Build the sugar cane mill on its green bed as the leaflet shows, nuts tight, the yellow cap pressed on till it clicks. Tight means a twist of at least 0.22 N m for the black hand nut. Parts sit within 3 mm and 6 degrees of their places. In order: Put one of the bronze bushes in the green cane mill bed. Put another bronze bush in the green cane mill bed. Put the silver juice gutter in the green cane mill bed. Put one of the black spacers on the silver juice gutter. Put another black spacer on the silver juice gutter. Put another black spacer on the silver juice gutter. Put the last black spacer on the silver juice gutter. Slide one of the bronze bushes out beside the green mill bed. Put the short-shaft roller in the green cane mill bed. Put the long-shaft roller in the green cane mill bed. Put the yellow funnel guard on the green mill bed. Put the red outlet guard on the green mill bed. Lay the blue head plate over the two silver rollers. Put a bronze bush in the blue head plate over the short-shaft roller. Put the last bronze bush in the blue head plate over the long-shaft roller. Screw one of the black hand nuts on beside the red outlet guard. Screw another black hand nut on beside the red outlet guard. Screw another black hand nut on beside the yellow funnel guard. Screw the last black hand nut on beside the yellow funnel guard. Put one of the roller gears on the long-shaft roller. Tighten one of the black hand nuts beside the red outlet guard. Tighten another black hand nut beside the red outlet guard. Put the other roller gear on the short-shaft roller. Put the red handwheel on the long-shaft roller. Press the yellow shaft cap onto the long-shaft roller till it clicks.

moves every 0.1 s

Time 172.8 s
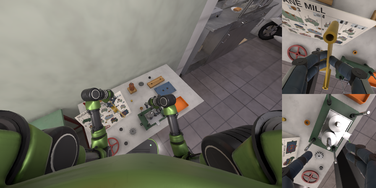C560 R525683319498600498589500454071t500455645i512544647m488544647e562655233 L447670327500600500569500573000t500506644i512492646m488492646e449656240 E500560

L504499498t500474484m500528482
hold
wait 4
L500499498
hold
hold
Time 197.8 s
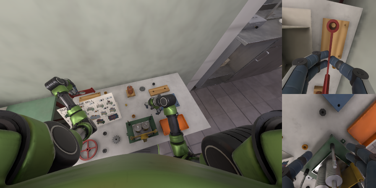C560 R526683319499600498589500454071t500455645i512544647m488544647e562655232 L363680357503600504466497594000t500508644i512493646m488493646e422647275 E500560

L521454462504499503500
L521454462505498504500
L521454462506498505500
L521454463507498505500
L521454463506498505500
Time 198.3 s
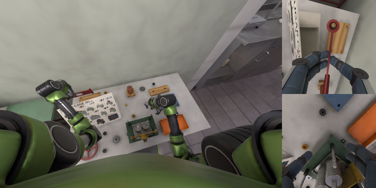C560 R526683319499600498589500454071t500455645i512544647m488544647e562655233 L371660341495599513464486592000t500508644i512493646m488493646e430652265 E500560

L521455462505498504500
L521458460504498503500
L524469456502498502500t500472482
L526482452500497500500
L527495451497497498500
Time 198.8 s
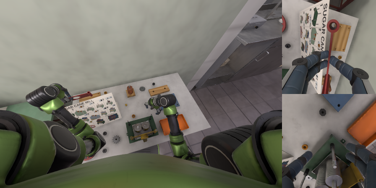C560 R526683319499600498589500454071t500455645i512544647m488544647e562655233 L379647327490598517462481591000t500508644i512493646m488493646e436654257 E500560

L525502453494497495500
L520508462489497491500
L515511471486497488500
L510511480485498487500
L508510485487499488500
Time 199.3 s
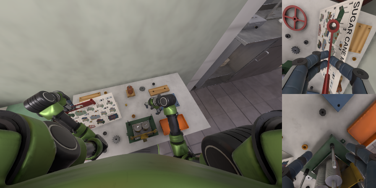C560 R526683319498600498589500454071t500455645i512544647m488544647e562655233 L388651311503600501457500590000t500508644i512494646m488493646e440655253 E500560

L505506490491499491500
hold
L502499496498500498500
L501498498
hold
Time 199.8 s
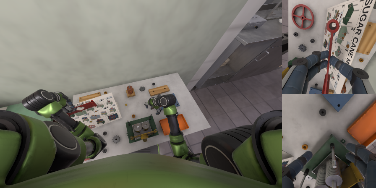C560 R526683319498600498589500454071t500455645i512544647m488544647e562655233 L389652309509600495457508590000t500508644i512493646m488493646e437655254 E500560

hold
hold
hold
B499495502
B498486505
B496474510
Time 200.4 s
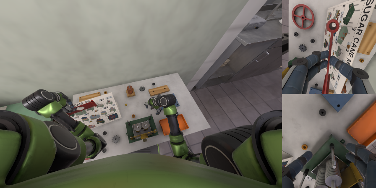C560 R527683319499600498589500454071t500455645i512544647m488544647e564655233 L389652309509599495457508590000t500508644i512493646m488493646e439655254 E500560

B495464514
B494455517
B493448520
B492441523
B492436525
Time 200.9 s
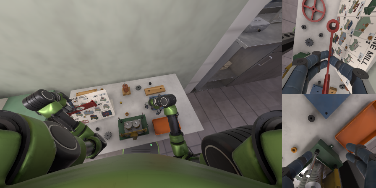C560 R526683319498600498589500454071t500455645i512544647m488544647e562655233 L389652309509600495457508590000t500508644i512493646m488493646e438655254 E500560

B491432526
B491431527
B491430528
B491431527
B491434526
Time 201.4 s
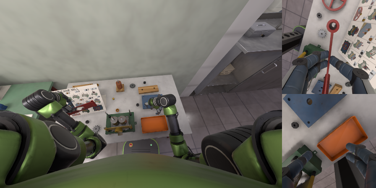C560 R526683320498600498589500454071t500455645i512544647m488544647e562655233 L389652309509600495457508590000t500508644i512494646m488493646e437655255 E500560

B492439524
B493445522
B494452518
B495461515
B496471511
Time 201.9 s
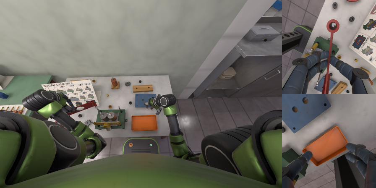C560 R525683320498600498589501454071t500455645i512544647m488544647e560655233 L388652309508600495457508590000t500508644i512493646m488493646e436655255 E500560

B497481508
hold
Lt500472483i500525485m500527484
hold
hold
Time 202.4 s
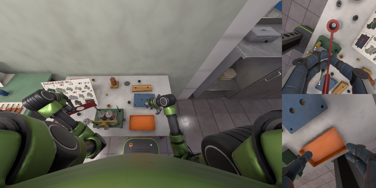C560 R525683320498600498589500454071t500455645i512544647m488544647e561655233 L388652309509600495457508590000t500508644i512494646m488493646e437655255 E500560

hold
hold
L515500505502504502500
L525505512504509503500
L538509519505514504500
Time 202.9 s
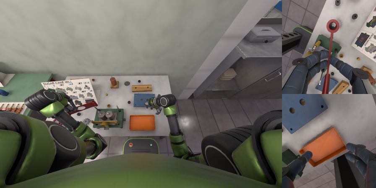C560 R526683319498600498589500454071t500455645i512544647m488544647e562655233 L390652310508600496458507591000t500508644i512494646m488493646e439655253 E500560

L546511523504516503500
L551511525502518501500
L552511527499518499500
L552512527497519497500
L550513527496518497500
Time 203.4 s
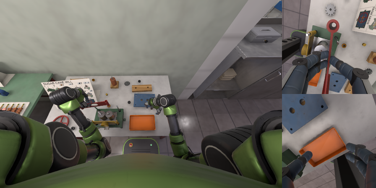C560 R526683319498600498589500454071t500455645i512544647m488544647e562655233 L410658321504600496483505598000t500508644i512494646m488493646e445656249 E500560

L541515521497515497500
L530517515498511498500
L517513507
hold
hold
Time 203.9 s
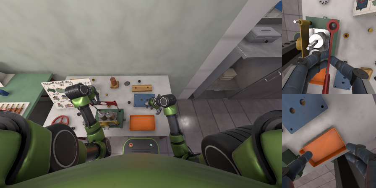C560 R526683319498600498589500454071t500455645i512544647m488544647e562655233 L422664328505600492498508600000t500508644i512494646m488493646e446656249 E500560

hold
hold
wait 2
L499499499
hold
hold
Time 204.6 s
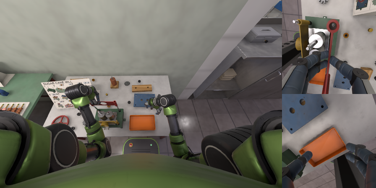C560 R526683319498600498589500454071t500455645i512544647m488544647e562655233 L422664328506600492498508600000t500508644i512494646m488493646e446656249 E500560

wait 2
L500501499499500498500
L500504498499500496500
L500506498499500496500
L500506499
L500506499
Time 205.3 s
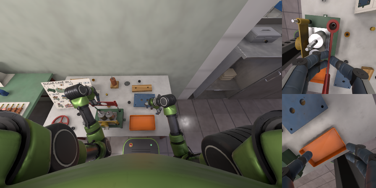C560 R526683319498600498589500454071t500455645i512544647m488544647e562655233 L422666327509599491498509600000t500508644i512494646m488493646e446656249 E500560

L501506499500500499500
L501506499
L501506499
L500504499
L500502499
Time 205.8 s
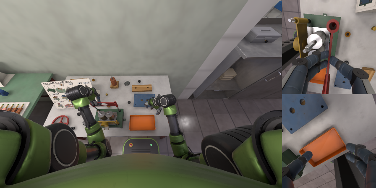C560 R526683319498600498589500454071t500455645i512544647m488544647e562655233 L422669328510599491498510600000t500508644i512494646m488493646e447656247 E500560

L500500499
hold
hold
L500511499
L500523499
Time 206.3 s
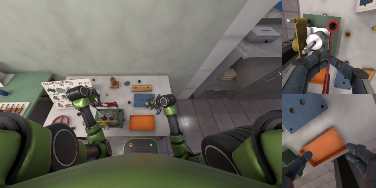C560 R526683319498600498589500454071t500455645i512544647m488544647e562655233 L422670328510599491498509600000t500508644i512494646m488493646e447656247 E500560

L501535499t500473484
L501540499
L501541499
L500539499
L500531499
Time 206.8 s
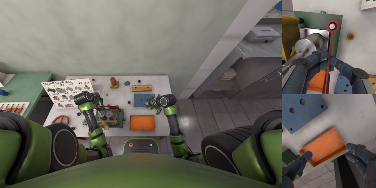C560 R526683319498600498589500454071t500455645i512544647m488544647e562655233 L422685328510599490498510599000t500508644i512494646m488493646e450656241 E500560

L500521499
L500511499
hold
hold
hold
R502501498503494501500t500496500i500504500m500504500 Lt500479488i500520489m500521488
